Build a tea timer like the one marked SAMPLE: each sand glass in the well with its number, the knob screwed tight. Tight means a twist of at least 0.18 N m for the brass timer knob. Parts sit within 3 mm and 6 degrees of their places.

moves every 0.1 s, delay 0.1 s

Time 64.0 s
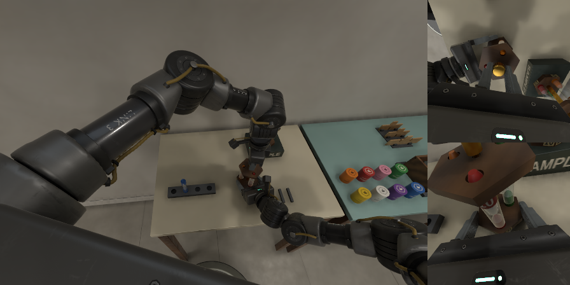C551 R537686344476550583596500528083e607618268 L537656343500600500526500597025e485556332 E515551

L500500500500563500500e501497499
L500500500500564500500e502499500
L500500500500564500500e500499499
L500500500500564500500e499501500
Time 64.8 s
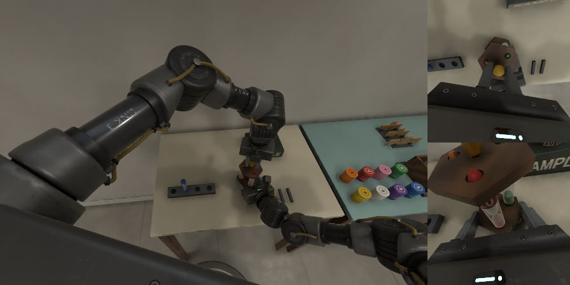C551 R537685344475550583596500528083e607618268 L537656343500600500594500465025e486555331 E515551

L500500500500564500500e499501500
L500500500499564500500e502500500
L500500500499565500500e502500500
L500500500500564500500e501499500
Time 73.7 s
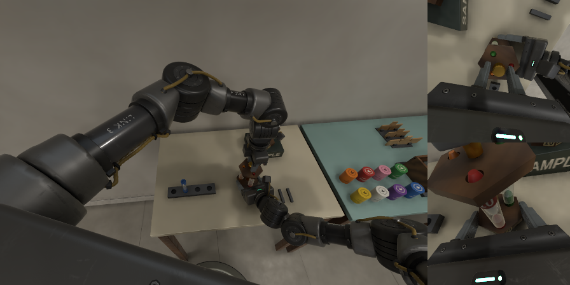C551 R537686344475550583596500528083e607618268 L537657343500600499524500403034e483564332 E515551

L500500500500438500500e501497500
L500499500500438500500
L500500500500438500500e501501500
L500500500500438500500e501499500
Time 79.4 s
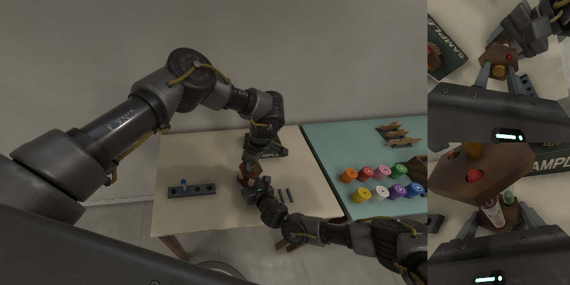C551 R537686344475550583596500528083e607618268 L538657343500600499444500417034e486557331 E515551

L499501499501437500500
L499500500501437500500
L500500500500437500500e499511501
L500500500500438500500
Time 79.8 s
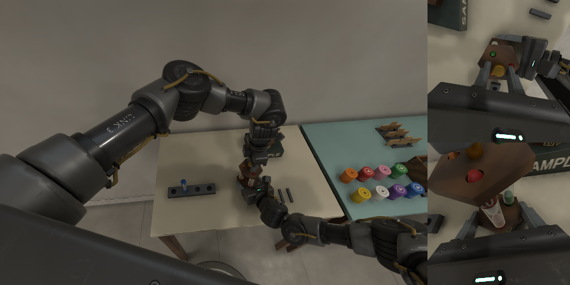C551 R537686344475550583596500528083e607619268 L537657343500600500523500403034e483563332 E515551

L500500500500437500500e499503500
L500500500500437501500e500499498
L500500500500437500500e504496500
L500500499500437500500e500500500
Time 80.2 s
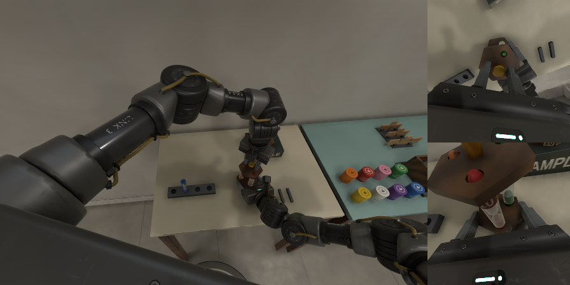C551 R537686344475550583596500528083e607618268 L537657344500600500587500450034e483564332 E515551

L500500500500437500500e501500501
L500500500500437500500e501500500
L500500500500438501500e500500498
L500499499500437500500e499500500
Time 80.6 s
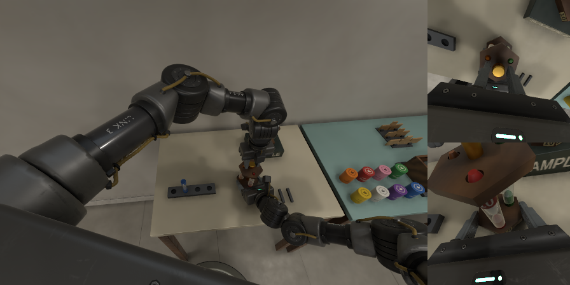C551 R537685344475550583596500528083e607618268 L537657344500600500596500529034e483564332 E515551

L500500499500437500500e499500500
L500500500500437500500e499500500
L500500501500437501500e502500499
L500500500500437501500e502499499
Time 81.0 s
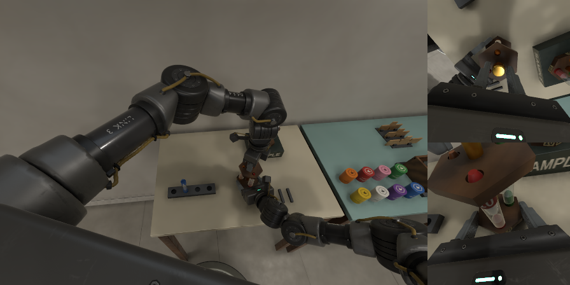C551 R537686344475550583596500528083e607619268 L538657343500600500544500590034e483564332 E515551

L500500499500440500483
L500499500500457500500e499501500
L499500500
L499500500500513500500e504487500
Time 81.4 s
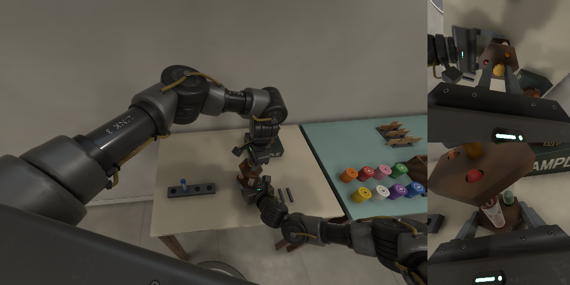C551 R537685344475550583596500528083e607618268 L537656343500600500471500596025e483565332 E515551

L499500500500540500500
L499500500500556500500
L499500500500560500500
L499500500500560500500
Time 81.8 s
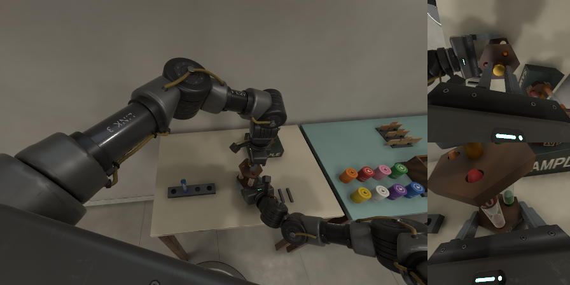C551 R537686344475550583596500528083e607618268 L538657343500600500507500600025e484560332 E515551

L499501500500560500500
L500501501500559500500e506491498
L500501501500559500500e504496499
L500500501500560500500e501501500
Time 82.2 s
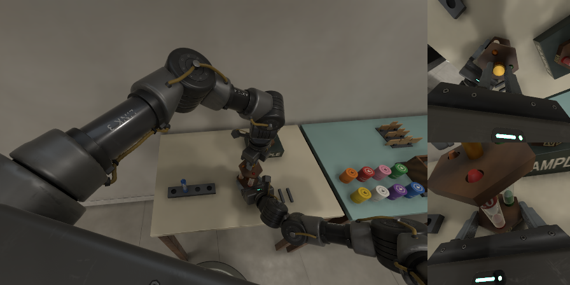C551 R537686344476550583596500528083e607618268 L537657343500600500575500566025e486555331 E515551

L500501501500560500500e499501499
L500501501500560500500e501502500
L500501501500560500500e501500499
L500501501500560500500e498501499
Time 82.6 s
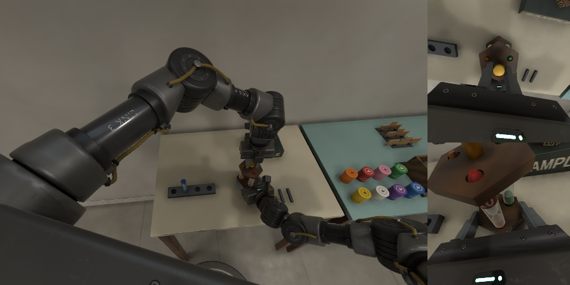C551 R537686344475550583596500528083e607618268 L537657343500600500600500494025e486555331 E515551

L500500501500560500500e500500500
L500501501500560500500e499500499
L501501501500560500500e500501499
L501501500500560500500e501501499
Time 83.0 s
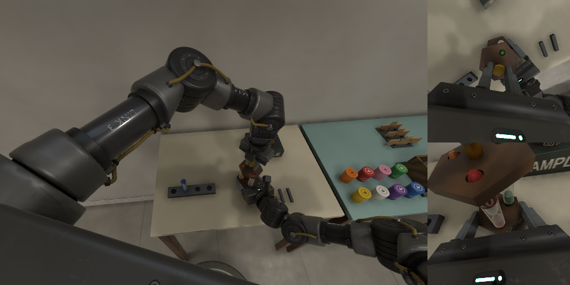C551 R537685344475550583596500528083e607618268 L537657343500600500566500425025e486555331 E515551

L501501500500560500500e500501499
L501501500500560500500e500500499
R499500500 L501501500500560500500e500500499
L501501500499560500500e500502499
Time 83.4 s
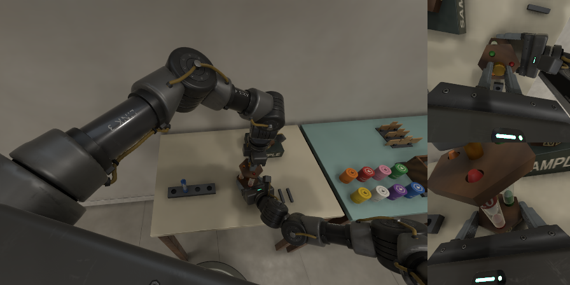C551 R537685344475550583596500528083e607618268 L537657344500600500494500400025e486555331 E515551

L501501500499559500500e500502499
L501501499499556500500
L501501499500552500500e504495498
L500500499500548500500
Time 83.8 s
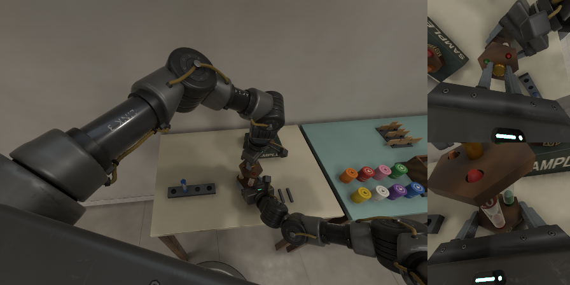C551 R537686344476550583596500528083e607619268 L537657344500600500427500432025e486555331 E515551

L500500499499543500500
L500500499499537500500
L500500499500530500500
L500500499500519500500
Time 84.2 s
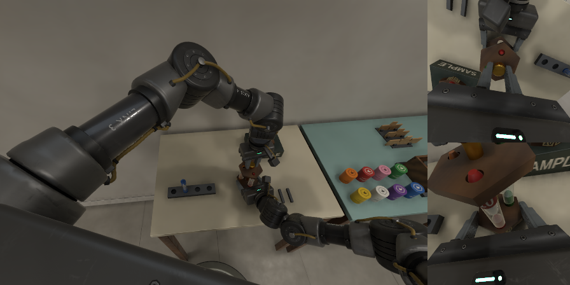C551 R537686344476550583596500527083e606619268 L537657344500600500401500486025e488551330 E515551

L500500500
hold
hold
R500500500500499500522 L500500501500501500525
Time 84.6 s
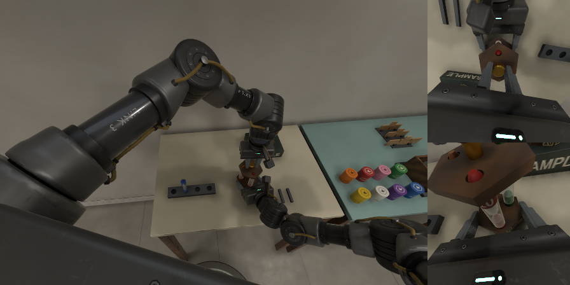C551 R537686344476550583596500527083e607619268 L537657343500600499400500497025e489551330 E515551

hold
hold
hold
hold
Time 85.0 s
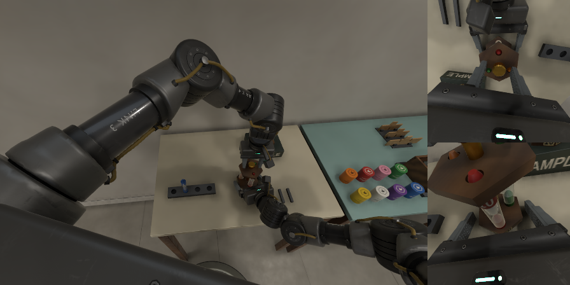C551 R537686344476550583596500528105e607619268 L537657344500600499400500498050e489551330 E515551

hold
R500499498 L500498499
R501497495 L500494500
R503493488 L499486499501499499500
R506488480 L498476498
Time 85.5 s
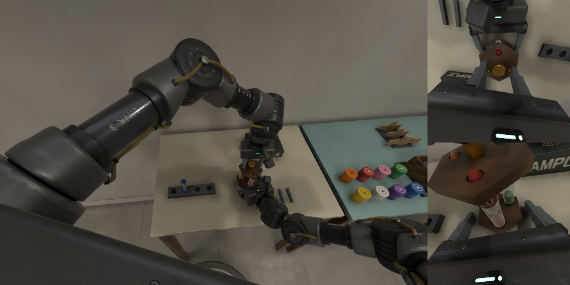C551 R537685343475550583596500528105e608618267 L537656343500600499400500498050e488549330 E515551

R508481471 L494472494503496497500
R510475465 L490473490505492493500
R511472465 L485475486507489490500
R509473470 L483477484508488488500
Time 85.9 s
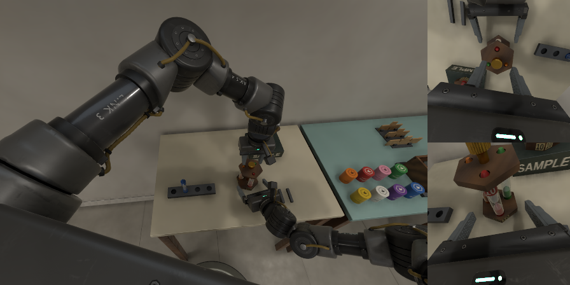C551 R540679334475550583596500528105e614617263 L535648342504600503400504493050e482542333 E515551

R506478477 L484479485508489489500
R504485485 L487483487506490491500
R503491491 L491487491504493494500
L494492494503495496500
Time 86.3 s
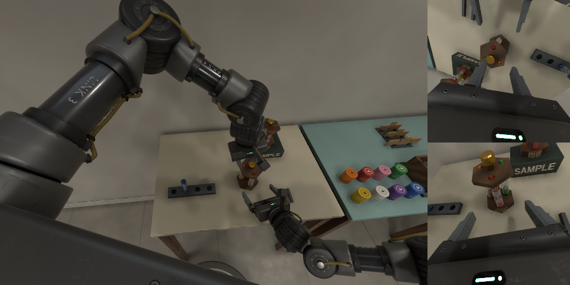C551 R543670324475550583596500528105e621615258 L530639336517597515404519480050e470536337 E515551

L497496497
L498499498501499499500
hold
hold
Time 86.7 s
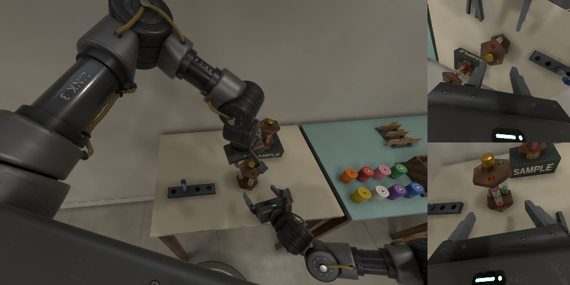C551 R543670323476550583596500528105e621615257 L528637335520596519406524476050e467534338 E515551

L500500500
hold
hold
hold
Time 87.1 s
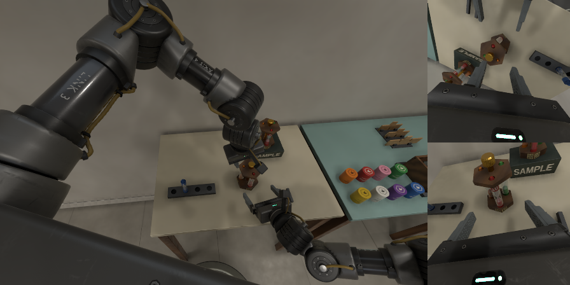C551 R543670323476550583596500528105e621615257 L528637335520596519406524477050e467534338 E515551

hold
hold
hold
hold
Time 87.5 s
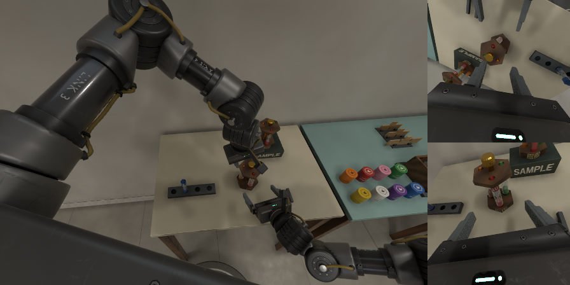C551 R543670323476550583596500528105e621615257 L528637335520596519406524477050e467534338 E515551

done
